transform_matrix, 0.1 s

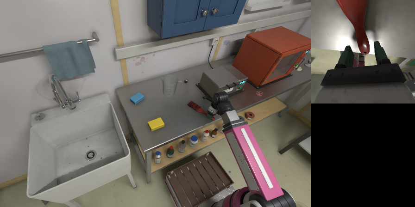R 497 -90 913, 2 0 -100, 34 -94 1, 55. Camera 71 582 1784, 59 -30 -75, -43 -90 3
matrix: 0.941 0.337 0.020 0.497 0.337 -0.941 -0.005 -0.090 0.017 0.011 -1.000 0.913; gripper: 0.055

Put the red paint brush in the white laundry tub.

matrix: 0.939 0.344 0.001 0.495 0.344 -0.939 0.002 -0.091 0.002 -0.002 -1.000 0.897
